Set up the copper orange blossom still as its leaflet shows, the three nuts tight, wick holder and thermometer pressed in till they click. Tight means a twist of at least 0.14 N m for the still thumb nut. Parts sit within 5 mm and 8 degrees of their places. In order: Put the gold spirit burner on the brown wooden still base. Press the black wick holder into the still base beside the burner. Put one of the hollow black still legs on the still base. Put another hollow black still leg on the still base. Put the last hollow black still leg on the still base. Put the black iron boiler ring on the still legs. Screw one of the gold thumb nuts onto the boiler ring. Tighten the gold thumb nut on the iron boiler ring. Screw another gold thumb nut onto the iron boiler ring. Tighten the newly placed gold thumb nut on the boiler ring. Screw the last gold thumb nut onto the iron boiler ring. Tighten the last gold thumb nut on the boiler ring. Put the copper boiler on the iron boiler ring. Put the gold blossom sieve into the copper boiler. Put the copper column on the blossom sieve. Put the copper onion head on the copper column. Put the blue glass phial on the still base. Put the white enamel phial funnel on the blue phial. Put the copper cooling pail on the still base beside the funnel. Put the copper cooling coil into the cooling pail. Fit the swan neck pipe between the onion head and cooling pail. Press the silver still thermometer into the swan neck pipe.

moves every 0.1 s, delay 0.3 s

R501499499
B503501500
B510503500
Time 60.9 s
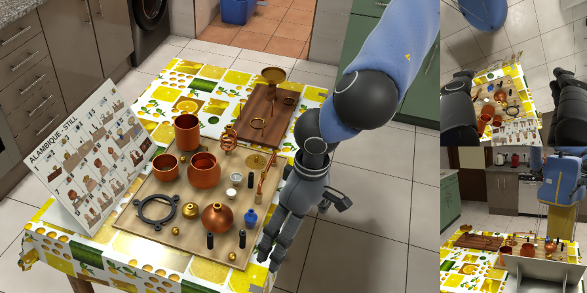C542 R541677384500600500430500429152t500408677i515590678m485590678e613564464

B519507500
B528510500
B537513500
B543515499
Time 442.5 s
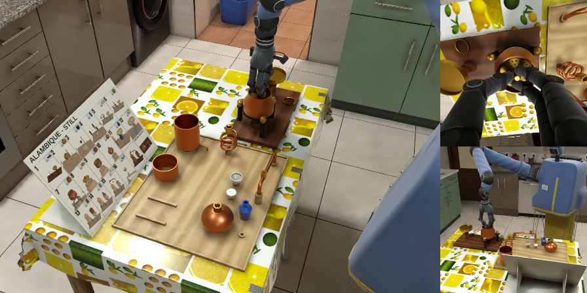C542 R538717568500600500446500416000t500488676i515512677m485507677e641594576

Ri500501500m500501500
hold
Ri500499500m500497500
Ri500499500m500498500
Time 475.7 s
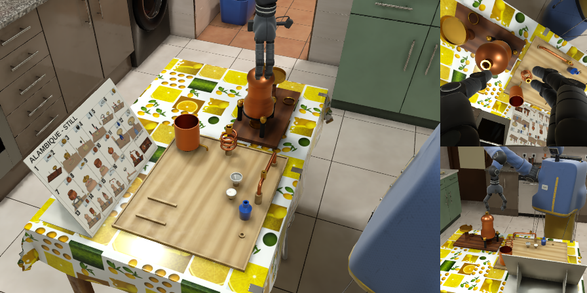C542 R534682547500600500505500400078t500446677i515545678m485546678e640569561

R493514447t500503500i500498500m500498500e474506496
R492517449i500498500m500498500e471508495
R492519451t500508499i500495500m500495500e469509495
R493521451t500501500i500499500m500499500e468511495
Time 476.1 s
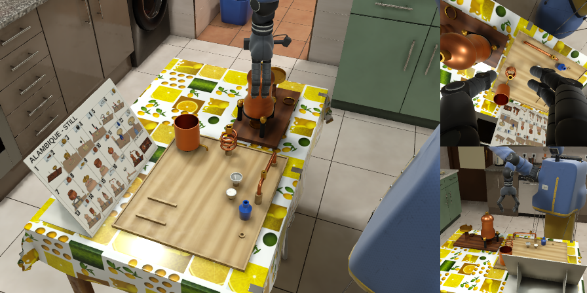C542 R530685524500600500502500400064t500454677i515541678m485541678e630568558

R494523450t500501500i500501500m500501500e466512493
R494523451e465513491
R494523451499501500500e463513489
R494523450
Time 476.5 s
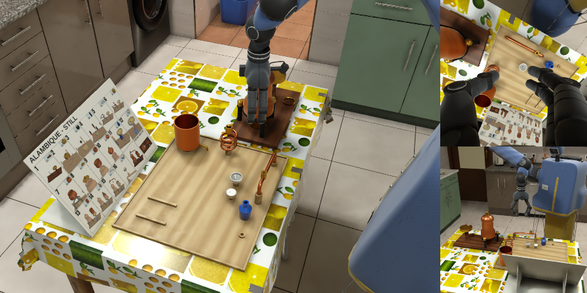C542 R527694502500600500502500400055t500460676i515537678m485537678e616570554

R494523451
R494522455
R495521460e467514484
R497521470e474513487
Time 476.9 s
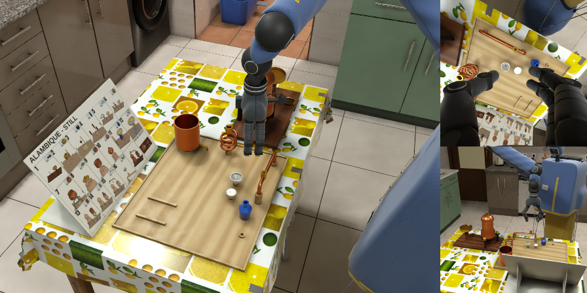C542 R524705480501600500501500400057t500459676i515539678m485539678e598575547

R498523479
R499525487
R499525492
R500526496
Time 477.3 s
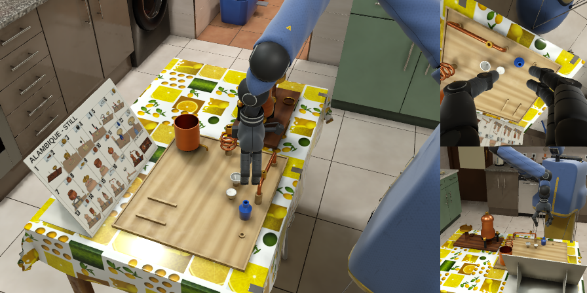C542 R522715464501600500501500400057t500459676i515539678m485539678e583581539

R500526497e488518501
R499524498e489516500
R500521499e491516501
R500515499
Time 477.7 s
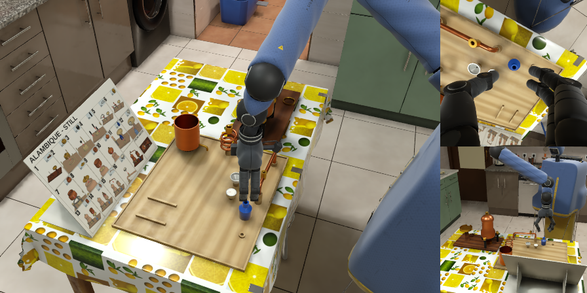C542 R521727460501600499501499400057t500459676i515539678m485539678e575589539

R500509498
R500504498
hold
hold
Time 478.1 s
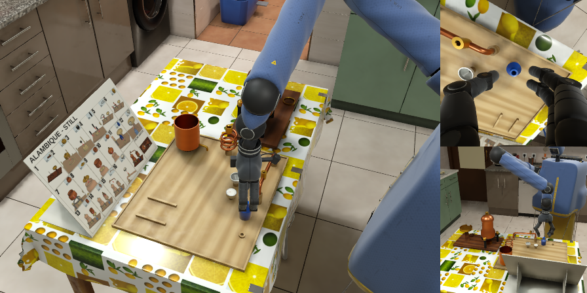C542 R521737460500600499501499400057t500459676i515539678m485539678e571595539

R500501499
R500504499
R500509499
R500512500
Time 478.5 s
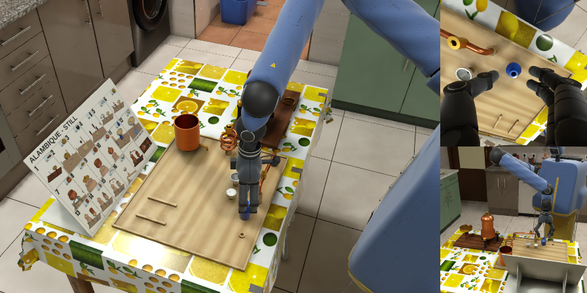C542 R521738459500600499501499400057t500459676i515539678m485539678e571596539

R500513499
R501514499
R501514499
R500513499e495508499
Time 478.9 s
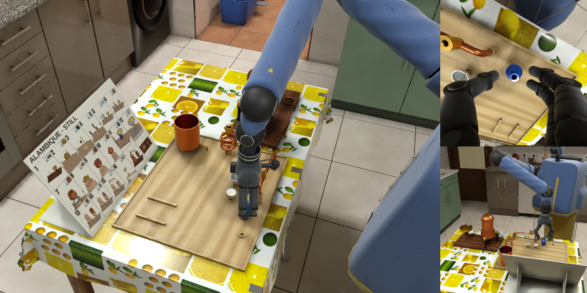C542 R521742460500600499501499400057t500459676i515539678m485539678e569599539

R501509499e496505499
R501505499e499505501
R501502499e500504502
Re500503501
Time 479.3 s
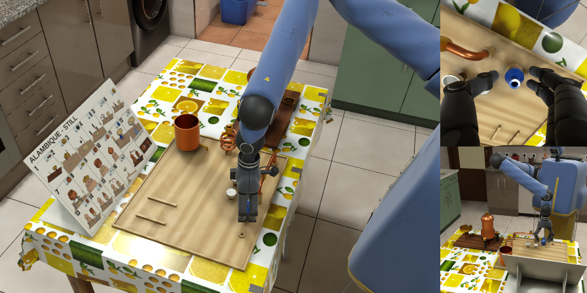C542 R521749460500600499501499400057t500459676i515539678m485539678e567604539

hold
hold
Rt500505500i500495500m500495500
hold
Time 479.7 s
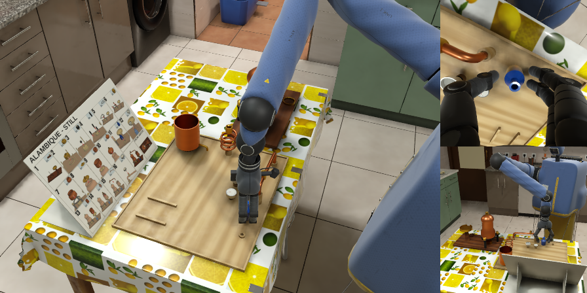C542 R522750460500600499501499400057t500459676i515539678m485539678e566604539

Rt500505500i500495500m500495500
Rt500505500i500495500m500495500
Rt500505500i500495500m500495500
Rt500505500i500495500m500495500
Rt500505500i500495500m500495500
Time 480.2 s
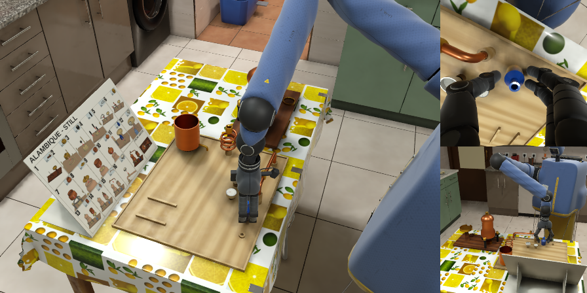C542 R522750460500600499501499400048t500464677i515535678m485534678e566605539

Rt500505500i500495500m500495500
Rt500505500i500495500m500495500
Rt500499500i500495500m500501500
Rt500499500i500495500m500501500
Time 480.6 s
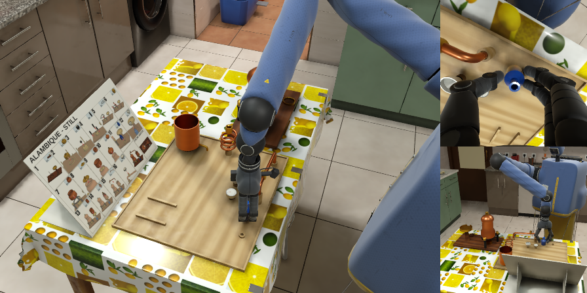C542 R522750460500600499501499400038t500469676i515529678m485529678e566605539

Rt500503499i500499500m500497499
Rt500509498i500497499m500493499
Rt500510498
Rt500509497i500496498m500493498
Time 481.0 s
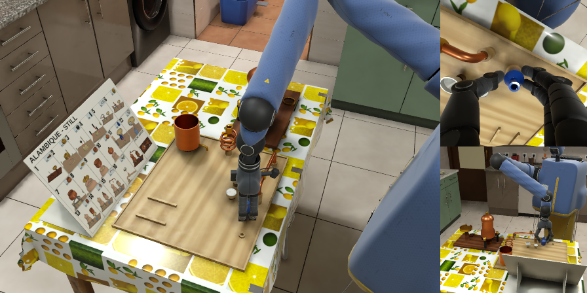C542 R522750460500600499501499400033t500470677i515524678m485528678e566605539

R500497499t500509497i500495498
R500494499i500494498m500492497
R500489499
R500482498
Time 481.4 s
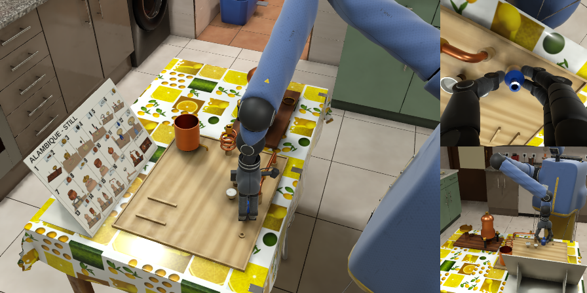C542 R522750460500600499501499400030t500473677i515524678m485527679e566604539

R500474498t500509497
R499467498m500491498
R500465499t500510497i500493498e513476498
R500465500t500511497i500492498m500490498e514475498
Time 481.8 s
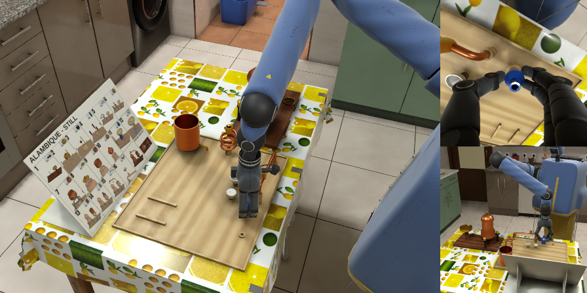C542 R522747460500600499501499400030t500473676i515524678m485527678e568601539

R501468502m500489497e515480501
R503472504e517484504
R506475509500501500500
R509479514
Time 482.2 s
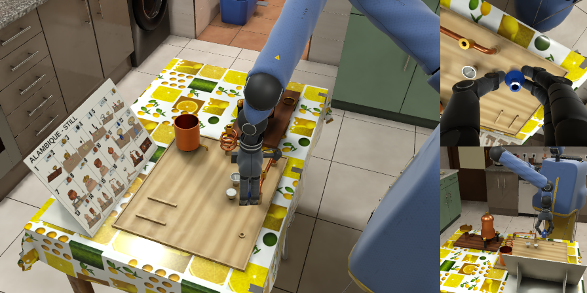C542 R522731460500600500501500400030t500473676i515524678m485527678e574591539

R513484522500502500500
R519490531501503499500
R525494538501503499500e538497527
R528497543500503500500e544498530
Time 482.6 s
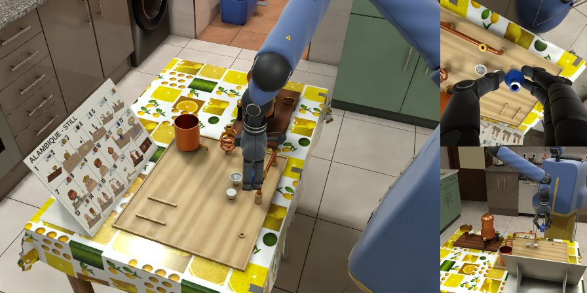C542 R524721463499600499500499400030t500473676i515524678m485527678e583584542

R529498546500504500500e548501531
R528498546500504499500e548503529
R527499546501503499500e548505526
R527499545501503500500e549505524
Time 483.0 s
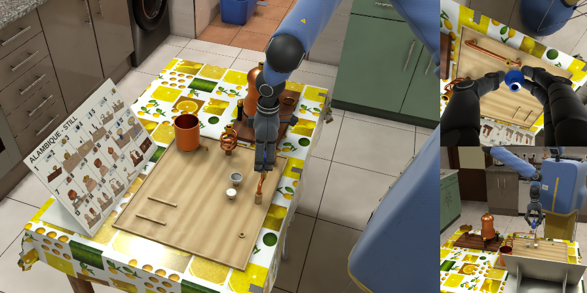C542 R535717481499600500496499400030t500473676i515524678m485527678e600582554

R528499544501504499500e550506522
R528498545501504499500e550507519
R528499546501503499500e551508518
R527500545501503500500e550509516
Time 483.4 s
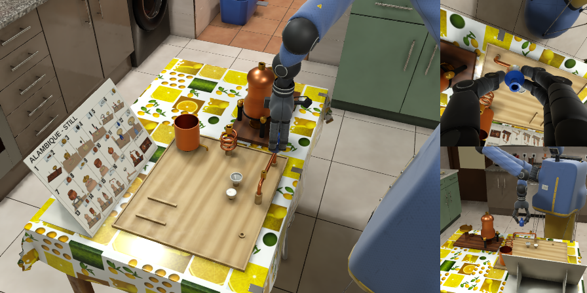C542 R547717502499600499490499400030t500473676i515524678m485527678e623584566

R527500546501503500500e550511513
R526500547501503499500e548511511
R522500547501504499500e543512508
R518500547e537511507
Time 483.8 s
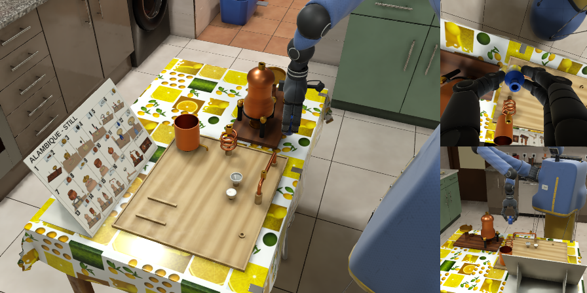C542 R560717523499600499485499401030t500473676i515524678m485527678e646587574

R514500545501502500500e531510505
R511501543501502500500e525509504
R511502541501502499500
R509502541501502499500
